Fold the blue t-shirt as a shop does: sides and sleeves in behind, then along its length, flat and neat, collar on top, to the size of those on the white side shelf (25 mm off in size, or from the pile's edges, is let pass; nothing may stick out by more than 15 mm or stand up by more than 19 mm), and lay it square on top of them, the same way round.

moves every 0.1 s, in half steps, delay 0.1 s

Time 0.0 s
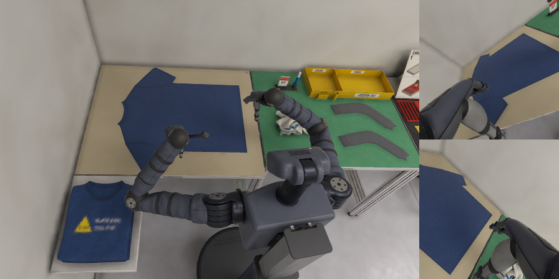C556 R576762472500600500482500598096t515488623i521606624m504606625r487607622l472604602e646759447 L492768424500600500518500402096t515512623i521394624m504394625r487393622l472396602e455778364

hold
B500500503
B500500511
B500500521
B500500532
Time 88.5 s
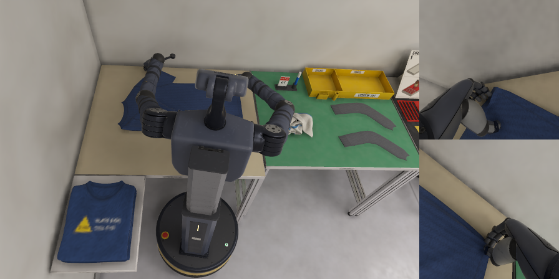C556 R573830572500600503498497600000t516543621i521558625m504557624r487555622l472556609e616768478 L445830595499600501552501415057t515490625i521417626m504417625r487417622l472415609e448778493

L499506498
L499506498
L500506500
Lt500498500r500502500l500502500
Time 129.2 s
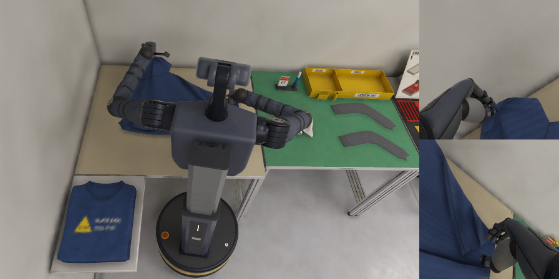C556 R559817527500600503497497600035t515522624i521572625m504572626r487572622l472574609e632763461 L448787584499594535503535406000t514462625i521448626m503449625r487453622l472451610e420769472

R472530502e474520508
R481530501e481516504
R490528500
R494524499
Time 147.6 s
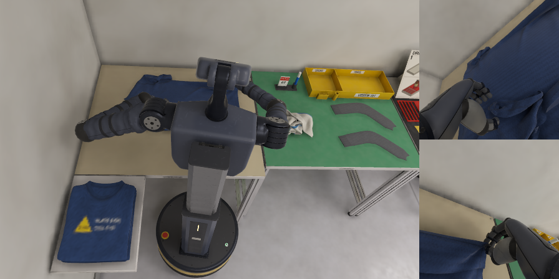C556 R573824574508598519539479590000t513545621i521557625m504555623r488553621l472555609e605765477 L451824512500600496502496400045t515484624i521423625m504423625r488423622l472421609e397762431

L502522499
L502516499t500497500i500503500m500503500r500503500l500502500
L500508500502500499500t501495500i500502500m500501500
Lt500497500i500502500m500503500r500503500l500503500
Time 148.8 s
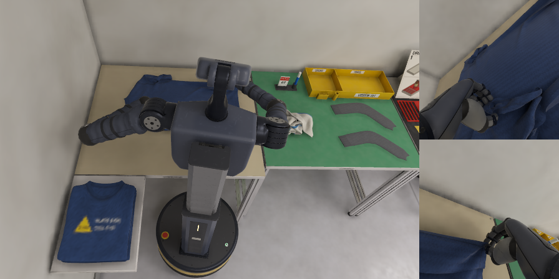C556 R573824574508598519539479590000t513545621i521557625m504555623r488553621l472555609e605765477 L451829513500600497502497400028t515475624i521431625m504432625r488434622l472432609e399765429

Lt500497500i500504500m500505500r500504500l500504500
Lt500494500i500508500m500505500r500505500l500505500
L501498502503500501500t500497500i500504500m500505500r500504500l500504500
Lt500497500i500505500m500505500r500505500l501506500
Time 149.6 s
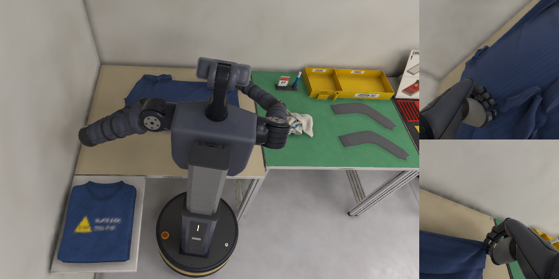C556 R573824574508598519539479590000t513545621i521557625m504555623r488553621l472555609e605765477 L451829513500600500502500400007t515466624i521443625m504444625r487446622l472445609e399766428

Lt500496500i500505500m500505500r500505500l500505500
Lt500495500i500506499m500505500r500505500
L498496501t500494500i500507499m500505500
L498488504t500493499
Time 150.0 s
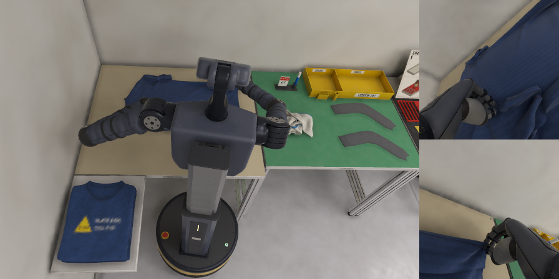C556 R573824574508598519539479590000t513545621i521557625m504555623r488553621l472555609e605765477 L451829513500600500502500400001t515464625i522447626m504449626r487452622l472451609e399766428

L498482508t500492498m500504498
L498478511t501484495i498508497m500506497
L495476518t502477492i498511496m501508496
L494474523t503476492
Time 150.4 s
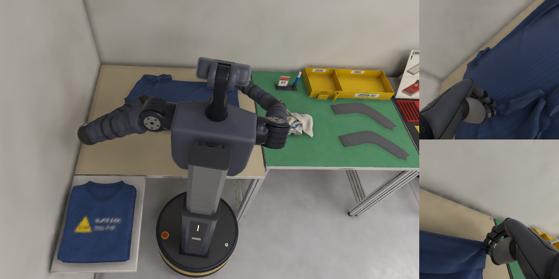C556 R573824574508598519539479590000t513545621i521557625m504555623r488553621l472555609e605765477 L451825515500600500502500400000t514464626i522450625m503451627r487453622l472451609e399764430

L496474529
L496478529
L498488518i498512495
L499496506502500499500
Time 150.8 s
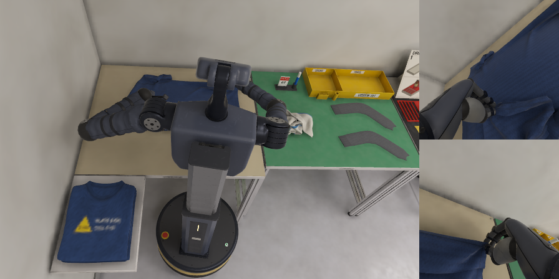C556 R573824574508598519539479590000t513545621i521557625m504555623r488553621l472555609e605765477 L450820521500600500502500400000t514463626i522450626m504450627r487453622l472451609e398763434

hold
hold
hold
hold
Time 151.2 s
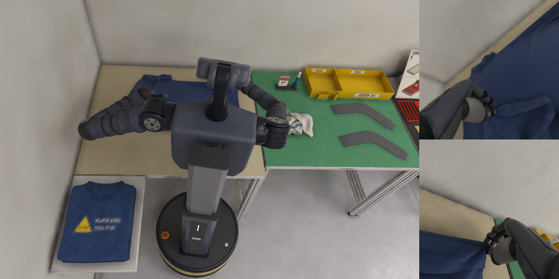C556 R573824574508598519539479590000t513545621i521557625m504555623r488553621l472555609e605765477 L450819521500600500502500400000t514463626i521450626m504450627r487453622l472451609e398763434

L501496504501498502500
L500492510504498502500
L497490514507500500500
L497488517507500500500
L497488517508500502500
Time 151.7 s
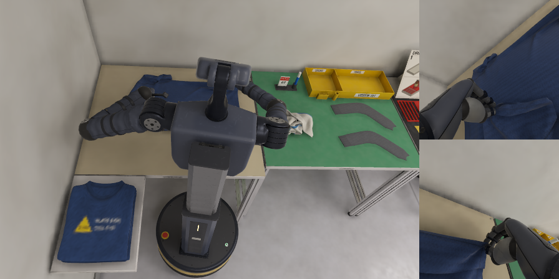C556 R573824574508598519539479590000t513545621i521557625m504555623r488553621l472555609e605765477 L449818523500600503503503400000t514463626i521450626m504450627r487453622l472451609e399764435

L496490519510500500500
L496494519510500500500
L498494521510500500500
L498496521510500500500
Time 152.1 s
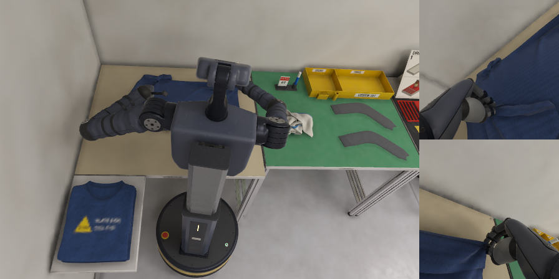C556 R573824574508598519539479590000t513545621i521557625m504555623r488553621l472555609e605765477 L448816528499599510503510401000t514463626i521450626m504450627r487453622l472451609e399765435

L496500519510500500500
L495504518509500499500
L497506517507500500500
L497506514507500500500
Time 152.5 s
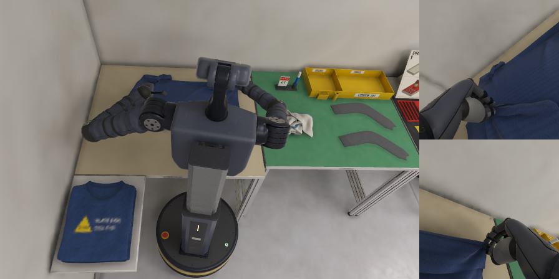C556 R573824574508598519539479590000t513545621i521557625m504555623r488553621l472555609e605765477 L448816533499599517503517401000t514463626i521450626m504450627r487453622l472451609e401767435

L499506513507500500500
hold
hold
hold
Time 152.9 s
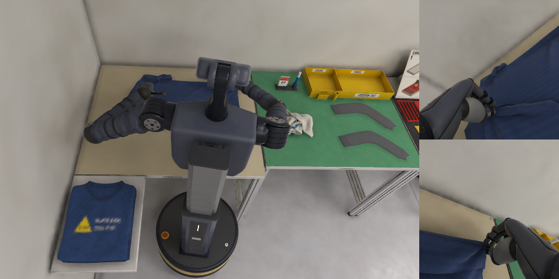C556 R573824574508598519539479590000t513545621i521557624m504555623r488553621l472555609e605765477 L447817535499598521503521402000t514463626i521450626m504450627r487453622l472451609e402769435

L500500500
hold
L499504503497500499500
L500514507490500500500
L499526513483500500500
L499532513480500499500
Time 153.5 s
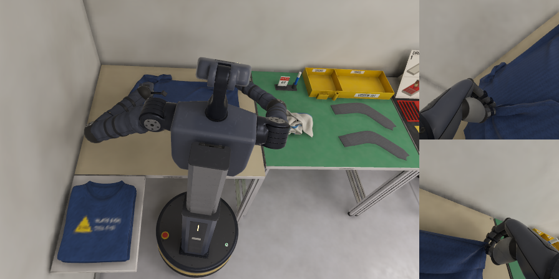C556 R573824574508598519539479590000t513545621i521557624m504555623r488553621l472555609e605765477 L447819536499598518503518402000t514463626i521450626m504450627r487453622l472451609e403769436

L499532513478500500500
L501528509478502500500
L500522507480502499500
L501514504486500500500
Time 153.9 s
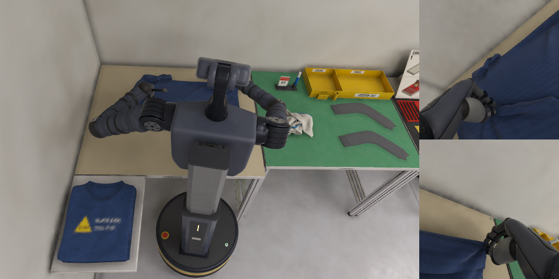C556 R573824574508598519539479590000t513545621i521557624m504555623r488553621l472555609e605765477 L447826538500600502502502400000t514463626i521450626m504450627r487453622l472451609e406771444

L501506504493500500500t503478492i498511496m500508496r500499500
L501502504t502486495i499505498m500503497r500495500l500496500
L499502506t502493497i500497500m500498497r500493500l500495500
L498500508506500501500t502507499i501488501m501487499r500487500l499484500
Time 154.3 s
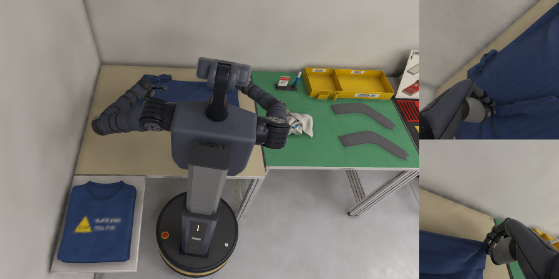C556 R573824574508598519539479590000t513545621i521557624m504555623r488553621l472555609e605765477 L447828539500600494502494400000t513463626i520450625m503450627r487452622l472450609e407772447

L501498512510500500500t502499499i500494500m501495499r500495500l500495500
L501498512512500499500t501508500i500490499m501489500r500492500l501492500
L501500512513500501500t500511500i500486500m500489500r500492499l501490500
L500502514517498500500i500488500r500491500
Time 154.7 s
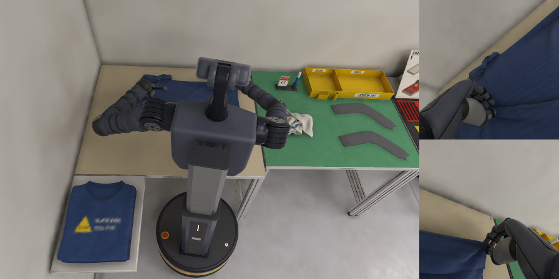C556 R573824574508598519539479590000t513545621i521557624m504555623r488553621l472555609e605765477 L447828542500600500502500400008t515465624i521442626m504441625r487442622l472440609e408773447

L501502519517498500500r500491500l500492500
L499502520514500500500e505506497
L499502523514500500500r500497500e504506499
L499500523510500500500
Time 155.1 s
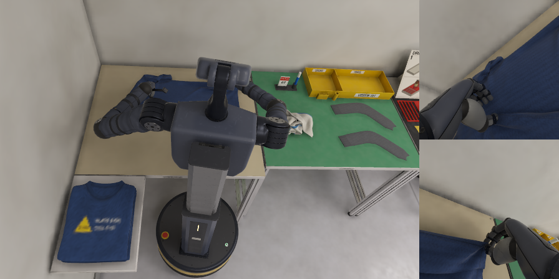C556 R573824574508598519539479590000t513545621i521557624m504555623r488553621l472555609e605765477 L447828546500599512503512401030t515476624i521430626m504431626r487431621l472429610e409775445

L503500522506500501500
L504498524
L501496523
L501492519
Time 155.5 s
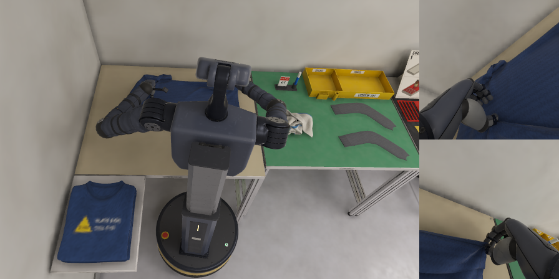C556 R573824574508598519539479590000t513545621i521557624m504555623r488553621l472555609e605765477 L447828551499599517503517402031t515476624i521430626m504431626r487430621l472428610e411777448

L499484516
L497468514494500499500
L495454518492500498500
L492444523490500500500
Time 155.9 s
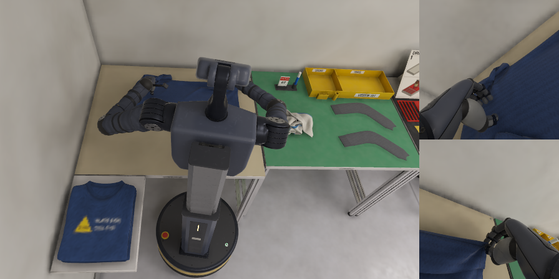C556 R573824574508598519539479590000t513545621i521557624m504555623r488553621l472555609e605765477 L447824555499599515503515401031t515476624i521430626m504431626r487430621l472428610e412775451

L489442530487500499500
L486446539486500500500
L486458539488500501500
L493476522493500500500
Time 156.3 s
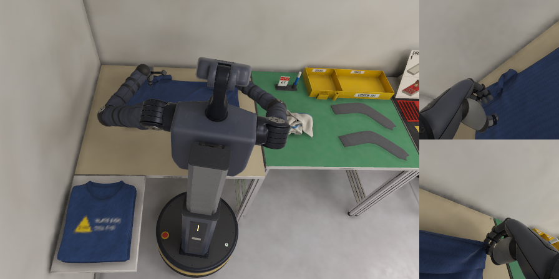C556 R573824574508598519539479590000t513545621i521557624m504555623r488553621l472555609e605765477 L444812561500600506503506400031t515476624i521430626m504431626r487430621l472428610e412770461

hold
hold
hold
hold
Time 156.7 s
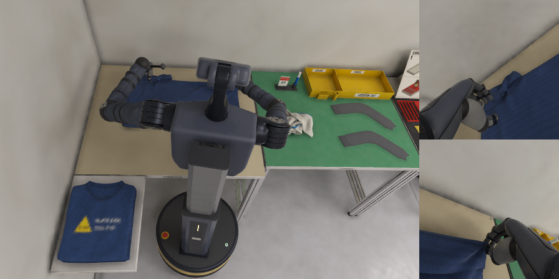C556 R573824574508598519539479590000t513545621i521557624m504555623r488553621l472555609e605765477 L444809564500600503503503400031t515476624i521430626m504431626r487430621l472428610e413769464

hold
L501502512m500499500r500499500l500499500
L500502522t500502500i500498500m500497500r500498500l500497500
L501502526r500498500
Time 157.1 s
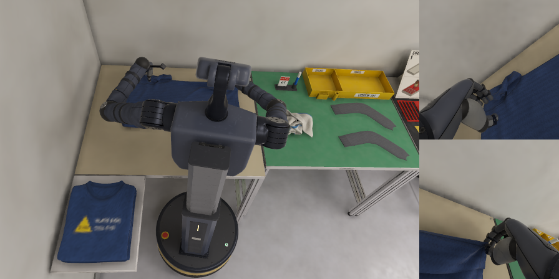C556 R573824574508598519539479590000t513545621i521557624m504555623r488553621l472555609e605765477 L443810565500600503503503400031t515476624i521430626m504430626r487430621l472428610e414769465

L503506529502502499500t500503500i500497500m500497500r500497500l500497500
L503510532
L503510532t500503500i500498500m500498500r500497500l500498500
L503512529
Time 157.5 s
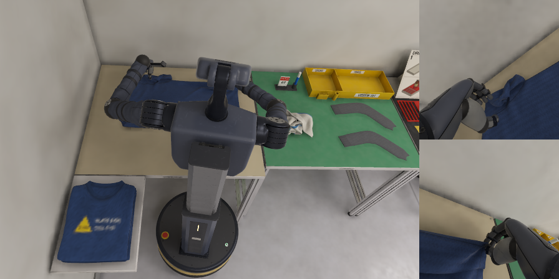C556 R573824574508598519539479590000t513545621i521557624m504555623r488553621l472555609e605765477 L444811572500600503502503400036t515479624i521427626m504427626r487427622l472425610e418769470

L504516527r500499500
L504518524
L504522519
L501520516
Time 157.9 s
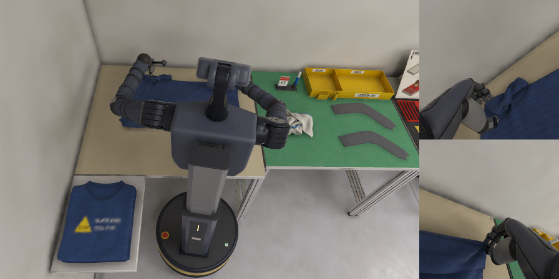C556 R573824574508598519539479590000t513545621i521557624m504555623r488553621l472555609e605765477 L445814578500600503502503400040t515481624i521426626m504426626r487425622l472424610e423770474

L502518511
L502510506
hold
hold
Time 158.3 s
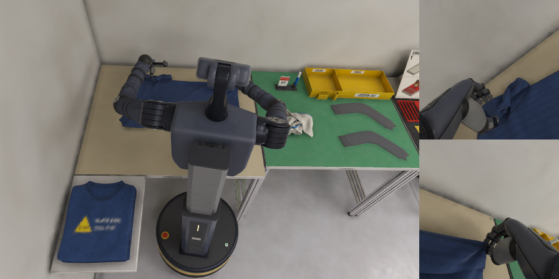C556 R573824574508598519539479590000t513545621i521557624m504555623r488553621l472555609e605765477 L445818580500600503502503400040t515481624i521426626m504426626r487425622l472423610e426771476

hold
L504514499506500501500
L512528499508498502500
L512532499
L508530502
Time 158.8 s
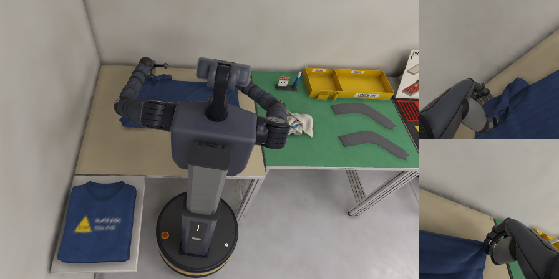C556 R573824574508598519539479590000t513545621i521557624m504555623r488553621l472555609e605765477 L446821581500600507503507400040t515481624i521426626m504426626r487425622l472423610e427773475

L506528501
L504526499
L501520497
L499516498t500499500i500501500m500501500r500503500l500503500
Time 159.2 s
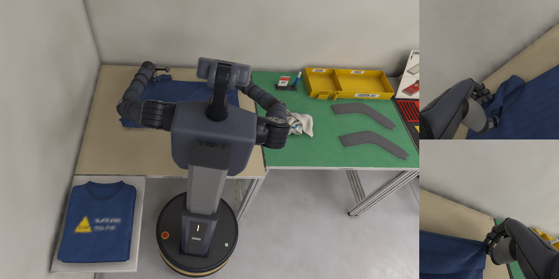C556 R573824574508598519539479590000t513545621i521557624m504555623r488553621l472555609e605765477 L448828581500600507503507400040t515481624i521426626m504426626r487425622l472423610e429775475

L499508498t500494499i500504499m500502499r500507500l500507500
L501502497t501487498i500507499m500504499
L501498497t501482496i500509498m500505499r500505500
L502498496t501489498i500506499r500503500l501502500
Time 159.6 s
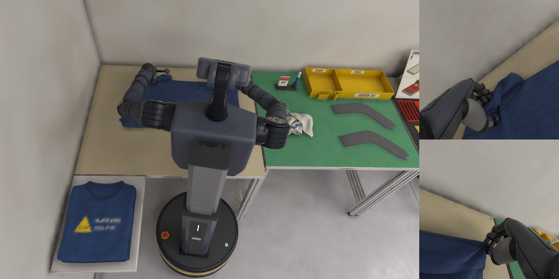C556 R573824574508598519539479590000t513545621i521557624m504555623r488553621l472555609e605765477 L447830580499600507503507400031t515475624i521430625m504428625r487431622l472429610e429775475

L501500497t501490498i500507499m500505499r500503500l501503500
L499500496i500505499m500505499r500504500l500504500
Lt500494498i500505499r500504500l500504500
L501500497t500496499i500504500m500504500r500504500l500504499
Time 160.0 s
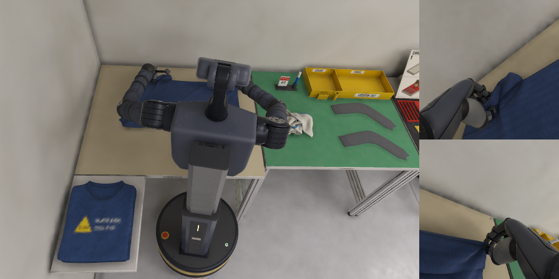C556 R573824574508598519539479590000t513545621i521557624m504555623r488553621l472555609e605765477 L448830580499600507503507400009t517461621i521439624m504434624r487435622l473433610e429775474

L501500497t500496499r500503500
L499500496i499504499m500503500r500503500l500503500
L499498496t500496499i499505499m500503500r500503500l500503500
L499500496t500495499m500503500
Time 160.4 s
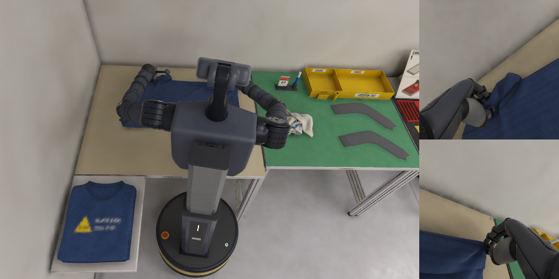C556 R573824574508598519539479590000t513545621i521557624m504555623r488553621l472555609e605765477 L448830579499600507503507400004t516459621i521441624m504438624r487439622l473437609e429776474

L499500496i500505499r500502500l500502500
L501500497t500493498i500506498m500503499r500502500l500502500
L501500497r500502500l500502500
L502500496i500507498r500502500
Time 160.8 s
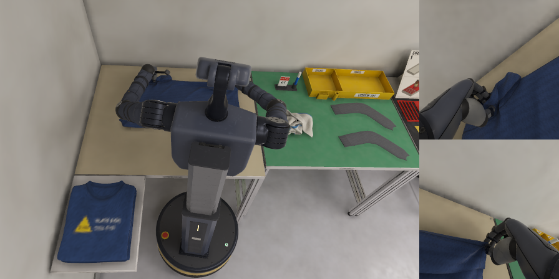C556 R573824574508598519539479590000t513545621i521557624m504555623r488553621l472555609e605765477 L447830578499600507503507400003t516458621i521441624m504440624r487442622l472440609e428776473

Lm500503500l500501500
Lt500493498
Lr500501500l500501500
L500498500t500492497i500508498l500501500
L499492498t500491497m500503499r500502500l500502500
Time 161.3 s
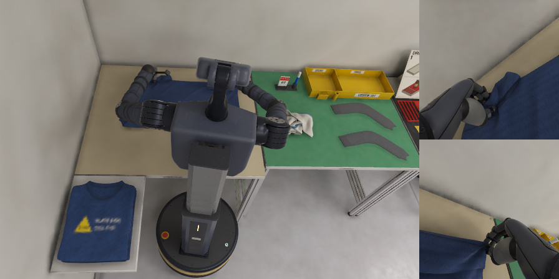C556 R573824574508598519539479590000t513545621i521557624m504555623r488553621l472555609e605765477 L448830578499600507503507400002t516458622i521441625m504441625r487444622l472442609e428776473

L501486497
L499482496i499509497
L501476494t500490497m501503499r500501500l500501500
L500470493
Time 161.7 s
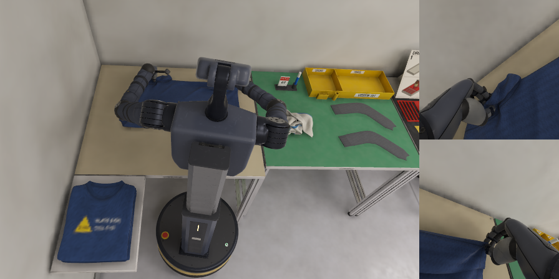C556 R573824574508598519539479590000t513545621i521557624m504555623r488553621l472555609e605765477 L447826577499600507503507400001t516458622i521441625m504442625r487446622l472444609e426775472

L497466492t500490496i500510497m500504499
L498460489t500490496r500501500l500501500
L499460488
L498474494t500489496r500501500
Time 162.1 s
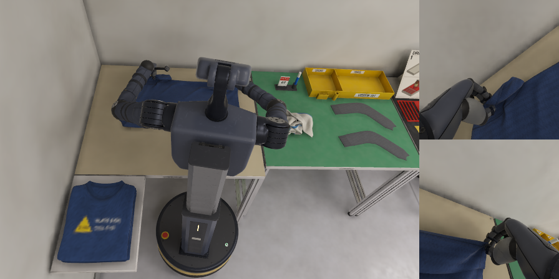C556 R573824574508598519539479590000t513545621i521557624m504555623r488553621l472555609e605765477 L447820575499600507503507400001t517458622i521441626m504443625r487447622l472445609e423774471

Li499511497
Lr500501500
Li499511496m501504498l500501500
Lt500488495i499511496r500501500
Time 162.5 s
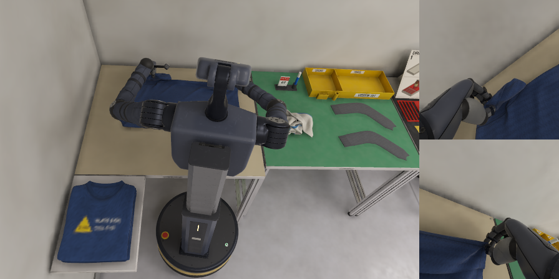C556 R573824574508598519539479590000t513545621i521557624m504555623r488553621l472555609e605765477 L447816575499600507503507400001t517459623i521442626m504443625r487448622l472445609e422773471

Lt500487495
hold
R500498500500498500500 L502492499e493492500
L500484500
R500496500500496500500 L499476498502500499500
